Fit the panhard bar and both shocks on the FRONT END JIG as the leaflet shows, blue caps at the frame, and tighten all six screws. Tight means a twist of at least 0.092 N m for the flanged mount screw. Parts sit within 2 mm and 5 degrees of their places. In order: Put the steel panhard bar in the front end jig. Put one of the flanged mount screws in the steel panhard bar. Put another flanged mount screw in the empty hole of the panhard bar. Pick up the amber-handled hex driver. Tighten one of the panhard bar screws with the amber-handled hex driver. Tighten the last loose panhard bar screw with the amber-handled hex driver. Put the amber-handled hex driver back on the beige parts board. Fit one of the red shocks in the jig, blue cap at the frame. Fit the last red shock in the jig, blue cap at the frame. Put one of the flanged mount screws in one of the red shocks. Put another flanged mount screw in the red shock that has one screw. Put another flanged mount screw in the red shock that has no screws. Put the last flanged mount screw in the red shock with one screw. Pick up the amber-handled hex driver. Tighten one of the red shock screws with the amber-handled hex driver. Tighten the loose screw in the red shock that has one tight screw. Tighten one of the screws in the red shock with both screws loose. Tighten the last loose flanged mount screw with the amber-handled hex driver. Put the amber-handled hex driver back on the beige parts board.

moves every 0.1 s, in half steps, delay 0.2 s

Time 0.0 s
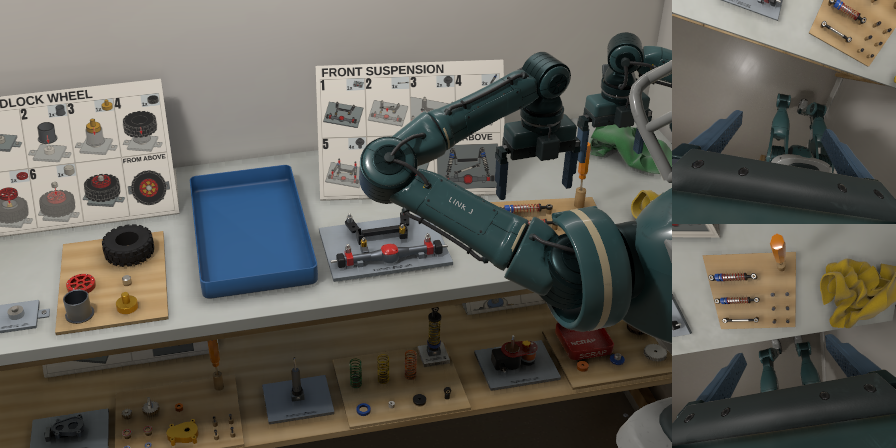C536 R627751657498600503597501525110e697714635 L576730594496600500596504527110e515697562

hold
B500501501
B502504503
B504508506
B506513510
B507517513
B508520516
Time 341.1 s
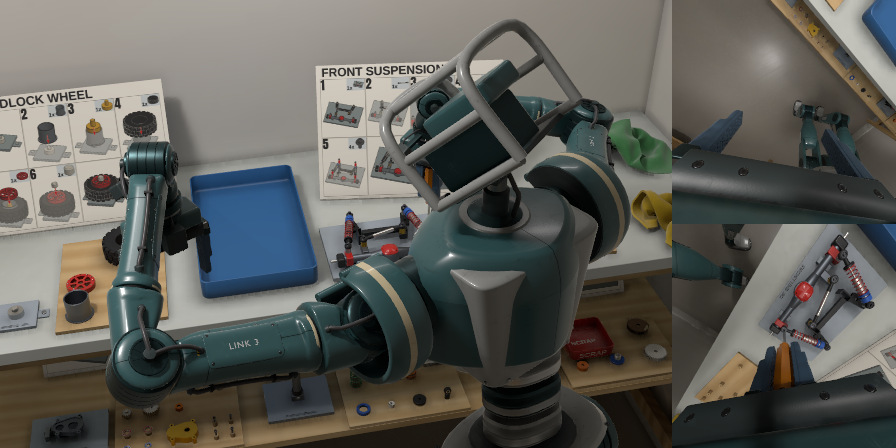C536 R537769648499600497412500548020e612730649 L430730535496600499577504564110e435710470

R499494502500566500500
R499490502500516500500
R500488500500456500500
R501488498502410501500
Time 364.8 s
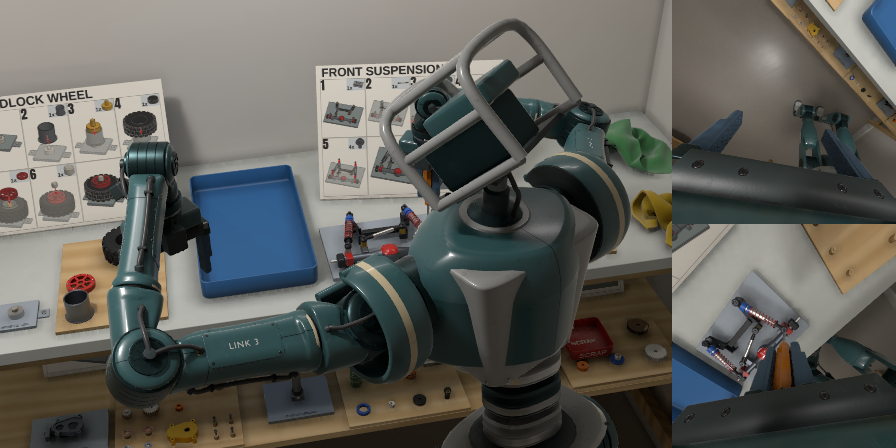C536 R540769651502600503587500451020e611732649 L430730535496600499577504564110e435710469

R498502499500612500500
R500502500501614503500
R500500500501616503500
R500500500502614501500
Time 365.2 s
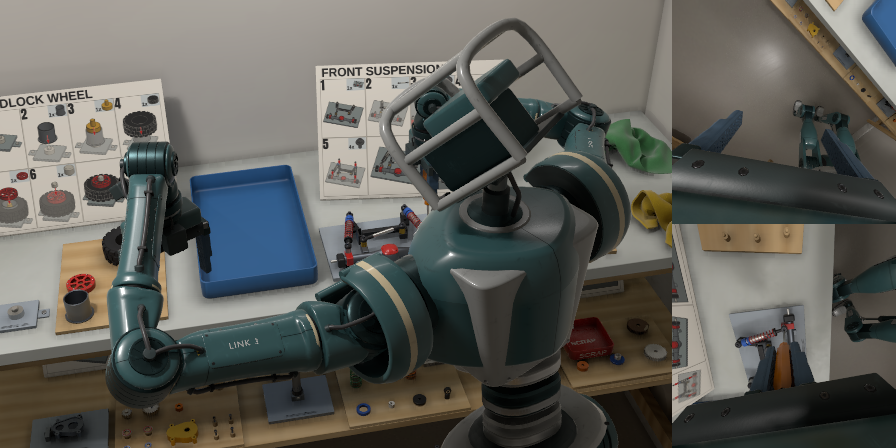C536 R540769649504600501519500402020e611732649 L430730535496600499577504564110e435710469

R498500499500614500500
R498500499502612501500e500498500
R498500499502614501500
R500500500502616501500
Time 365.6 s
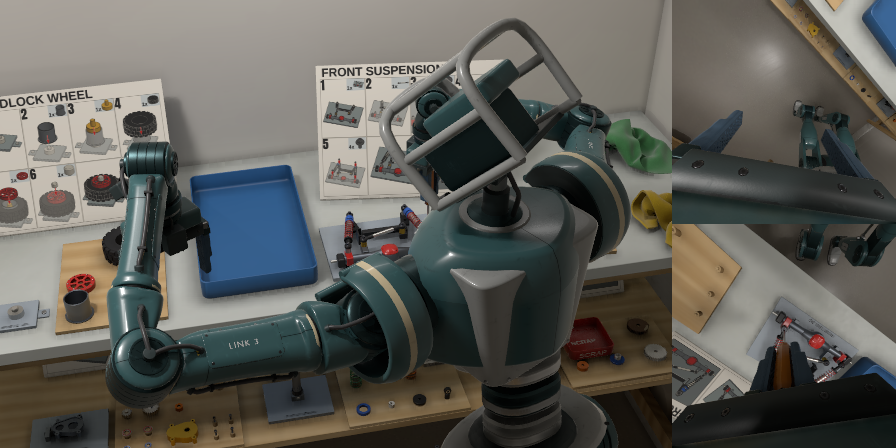C536 R539769648504600498438501422020e611733649 L430730535496600499577504564110e435710469

R500500500500614500500
R498500499500614500500
R498500499500614500500
R498500499500614500500e497496501
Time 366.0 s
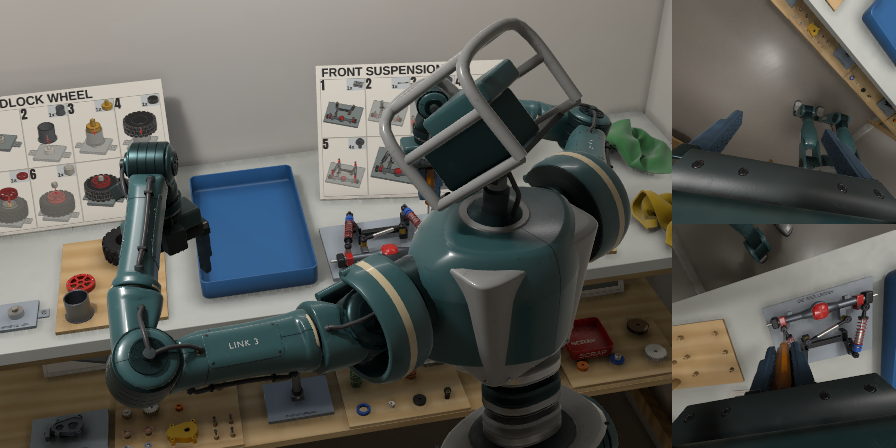C536 R537769648501600497400501496020e611733649 L430730535496600499577504564110e435710469

R498500499500614500500
R498500499500612500500
R498500499500606500500
R500494500500568500500
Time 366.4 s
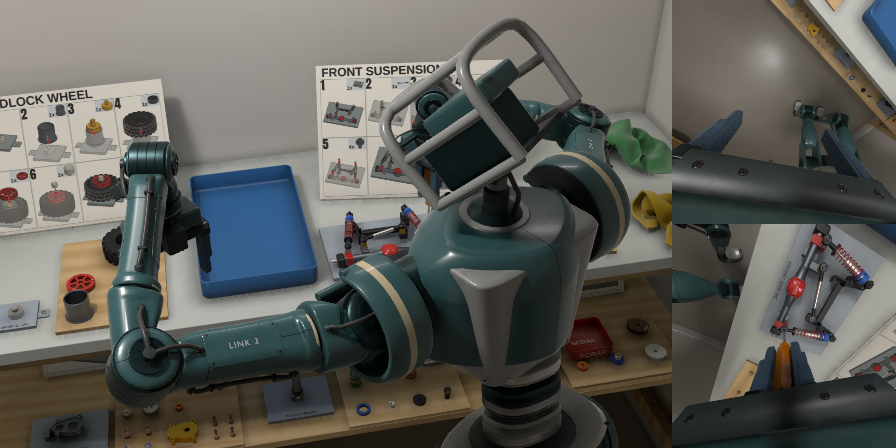C536 R536769649499600498432501573020e611733649 L430730535496600499577504564110e435710469

R500488500497516501500e503480502
R500488500497458501500e503476502
R499488497500414500500e499484502
R499494497500394500500
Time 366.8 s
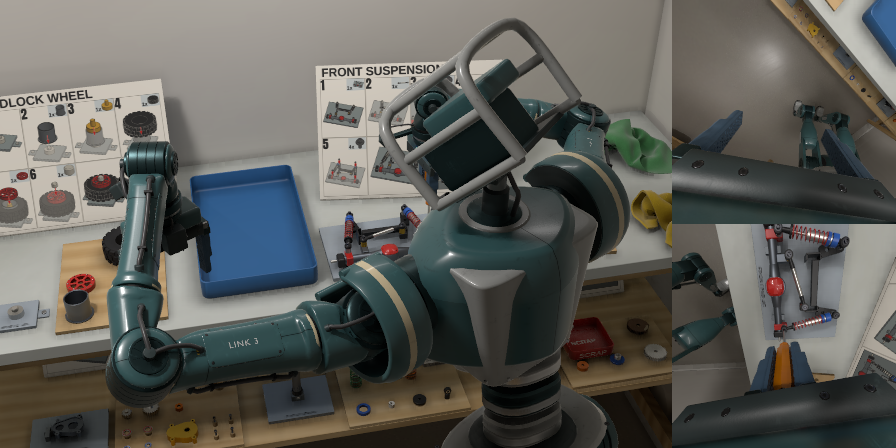C536 R536769650498600497460502592020e611732649 L430730535496600498577504564110e435710469

R502502501500392500500
R502502501500392500500
R503500499500392500500
R503500499500392500500
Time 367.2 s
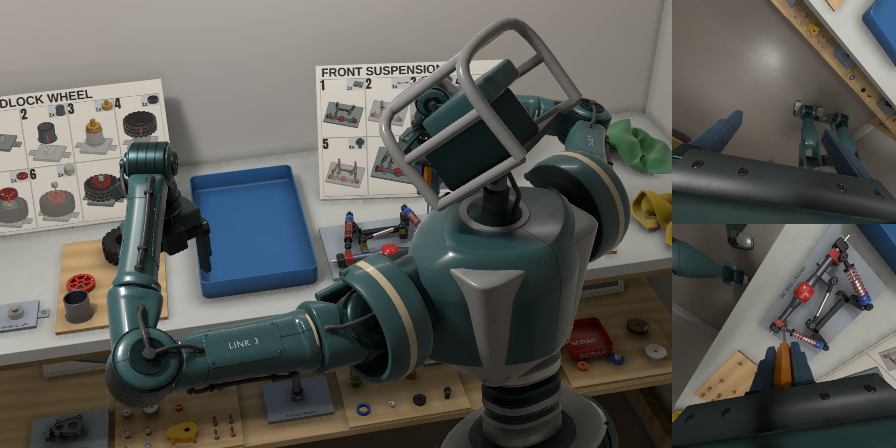C536 R536768648500600497407501537020e611730649 L430730535496600499577504564110e435710469

R502500501500392500500
R501500503500392500500
R499500502500392500500
R499500502500392500500
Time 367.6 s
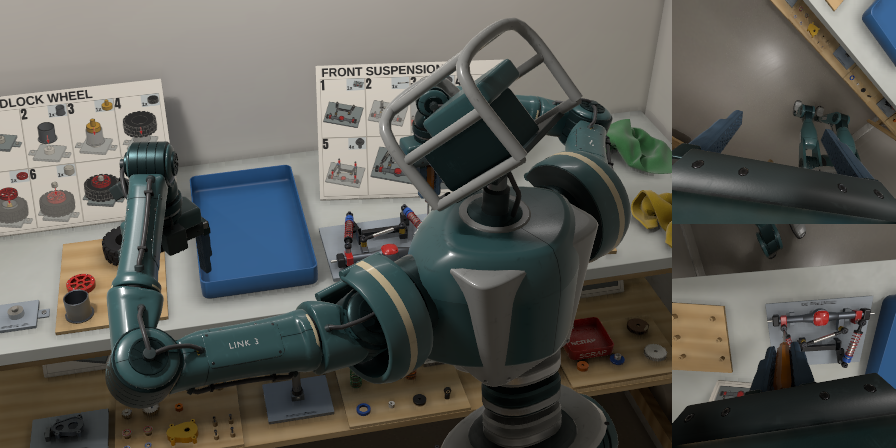C536 R538768648503600498410501457020e611730649 L430730535496600499577504564110e435710469

R499500502500398500500e504492500
R500500500500436500500
hold
hold
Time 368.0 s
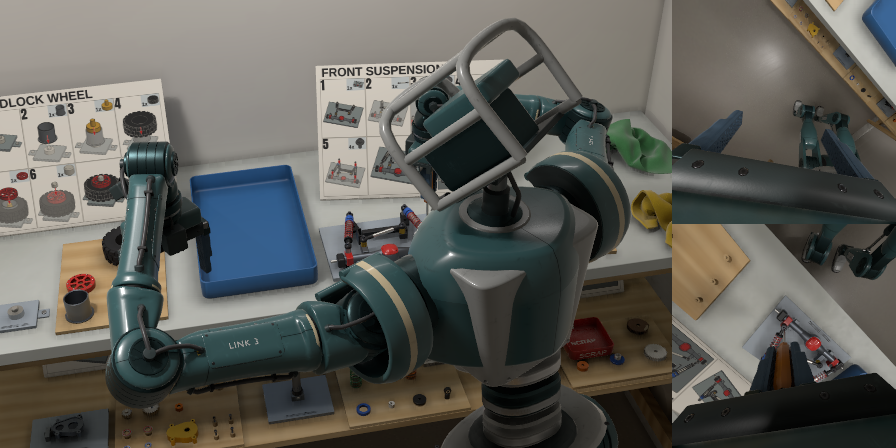C536 R540768649504600500465502407020e611730649 L430730535496600499577504564110e435710469

hold
R500500500500500500500
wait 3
R503504499499500502500
R503508499
R502510501500506500500
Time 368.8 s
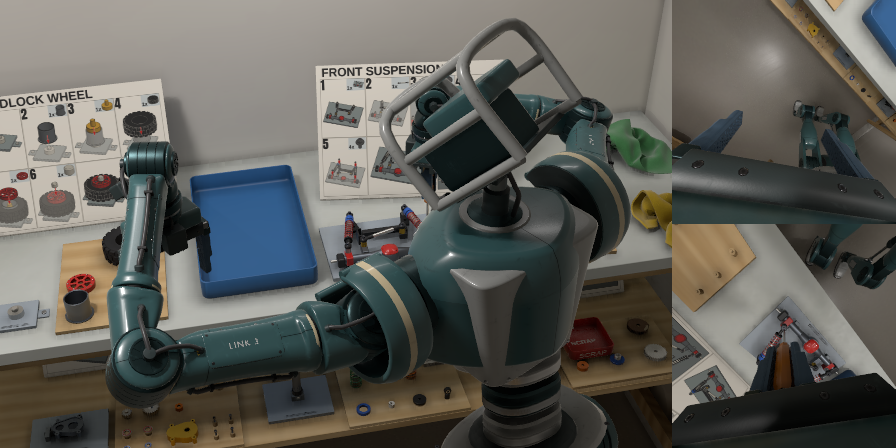C536 R540768648503600500468501405020e611729649 L430730535496600499577504564110e435710469

R500508500498538499500
R500504500500572500500
R501504498500588500500
R501504498500590500500
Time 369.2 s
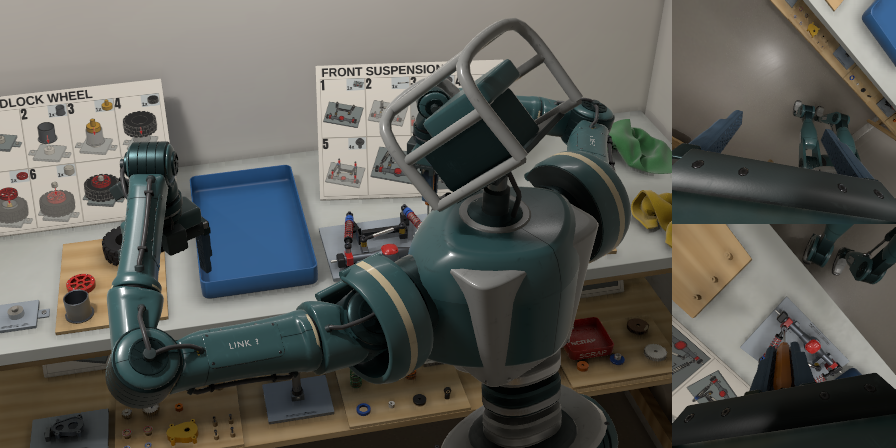C536 R540769648503600499457501410020e612730649 L430730534496600499577504564110e435710469

R499504497500592500500
R499504497498592499500
R500504500498594499500
R500504500498588499500
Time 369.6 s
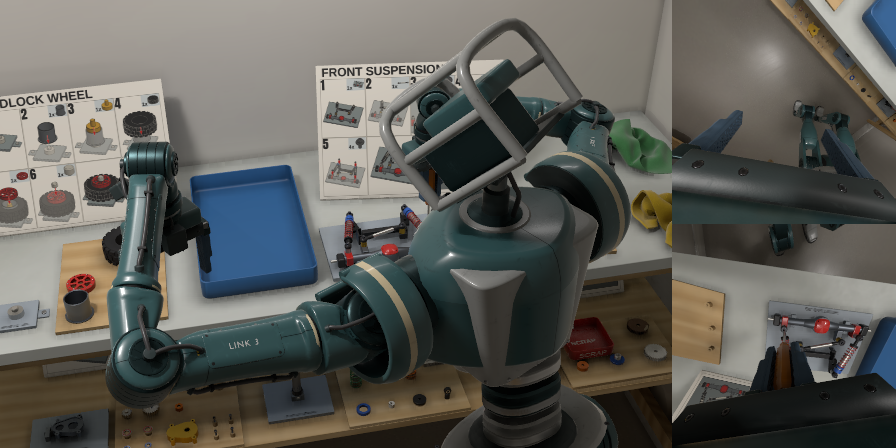C536 R539769648502600498411501455020e612731649 L430730534496600499577504564110e435710469

R500504500498556499500
hold
hold
R502504501500504500500
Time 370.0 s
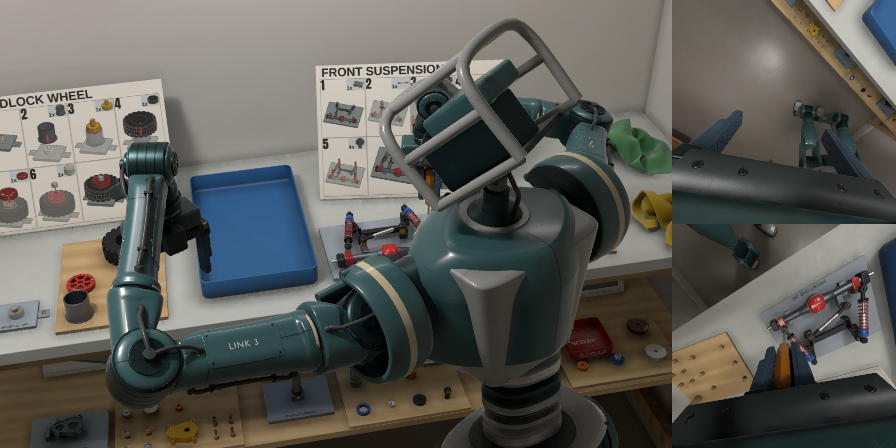C536 R537770648501600497400501510020e612731649 L430730534496600499577504564110e435710469

hold
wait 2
R502504501500486500500
R501502503500472500500
R501494503500478500500
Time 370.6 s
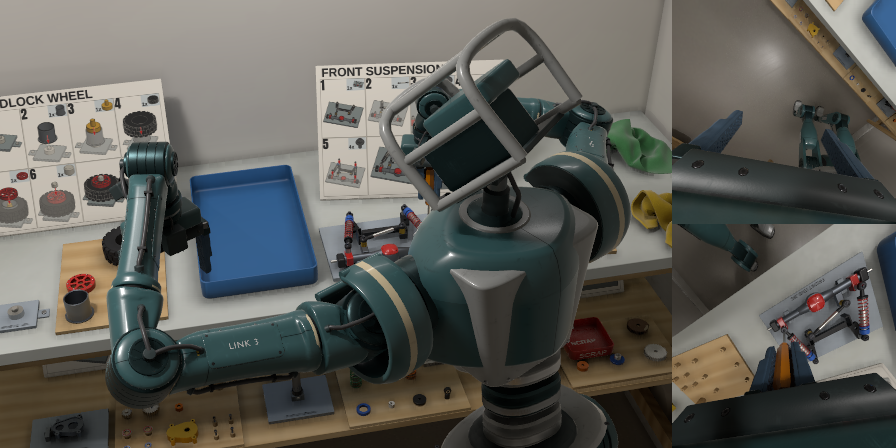C536 R537770648501600497401501510020e612731649 L430730534496600499577504564110e435710469

R503484502500488500500
R518472509500480500500
R537470515500464500500
R563476526500438500500
